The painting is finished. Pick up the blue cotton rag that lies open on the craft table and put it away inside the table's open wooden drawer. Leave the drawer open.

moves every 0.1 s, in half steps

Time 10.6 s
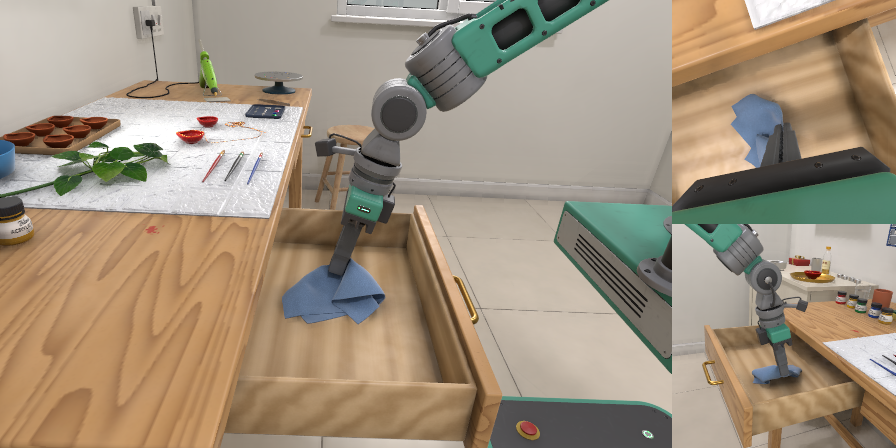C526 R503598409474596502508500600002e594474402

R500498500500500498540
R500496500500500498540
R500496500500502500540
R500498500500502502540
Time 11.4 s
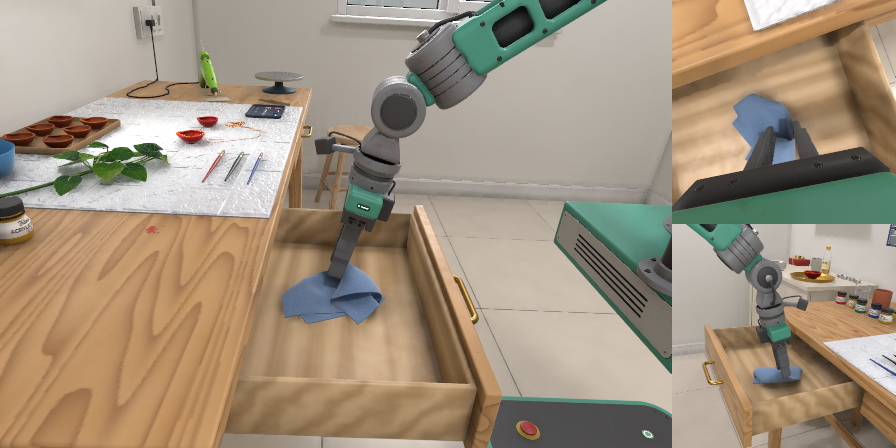C526 R504596409474597502509500600035e594473401

R504440499500500500535
R508422499
R516412498
R525412497
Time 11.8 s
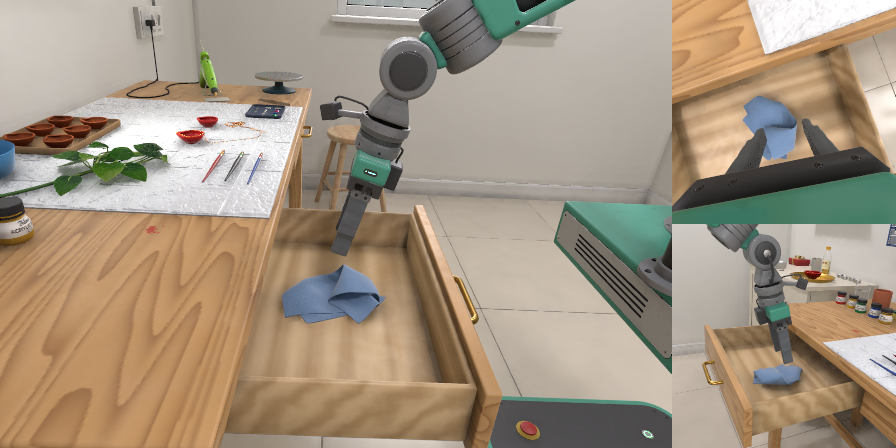C526 R505582409473596502509500600066e602466401

R533414496
R539416495
R539428497
R533442496
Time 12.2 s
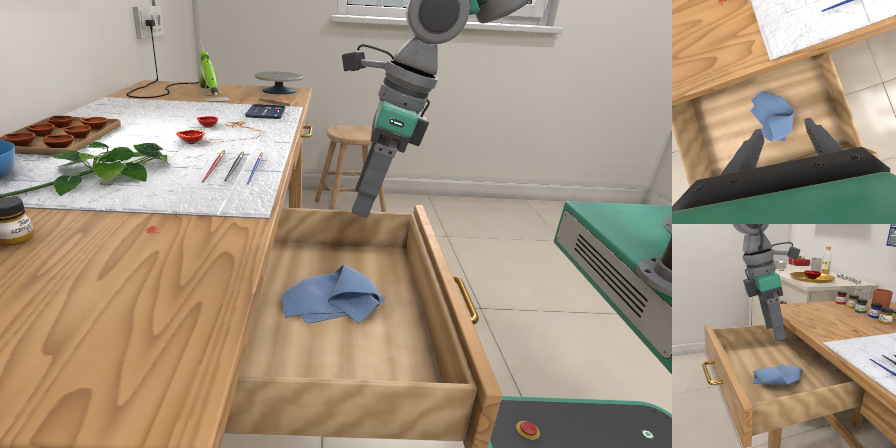C526 R512565408473596503509500600070e614459400

R520466499
hold
hold
hold
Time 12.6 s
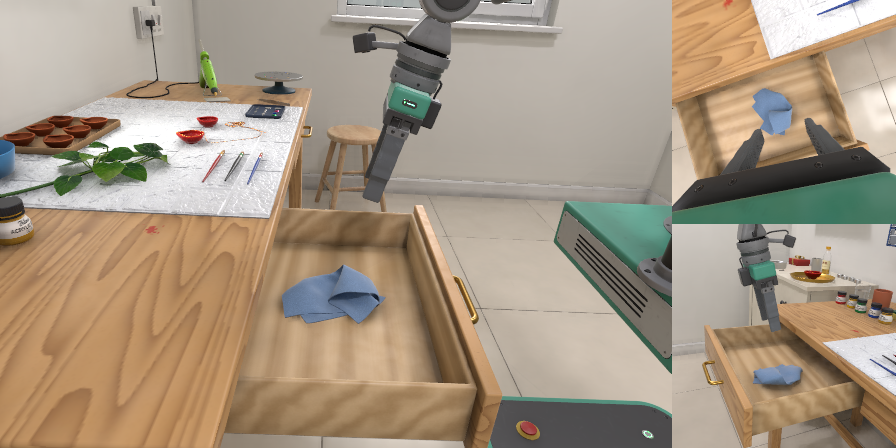C526 R515561408474596502509500600070e617458400

hold
hold
hold
hold
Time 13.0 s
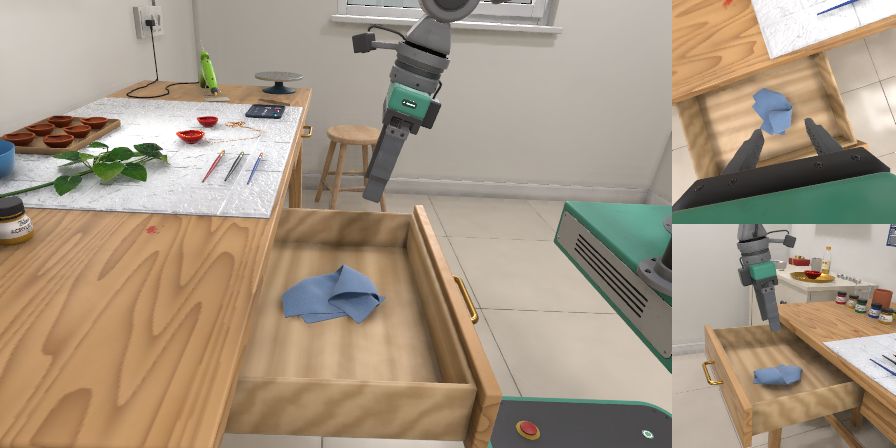C526 R515561408474597502509500600070e617458400

hold
hold
hold
hold
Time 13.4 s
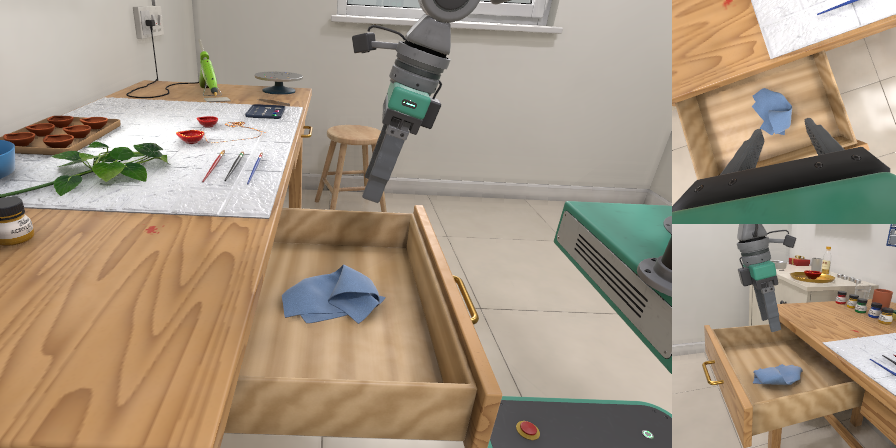C526 R515561408474597502509500600070e617458400

done
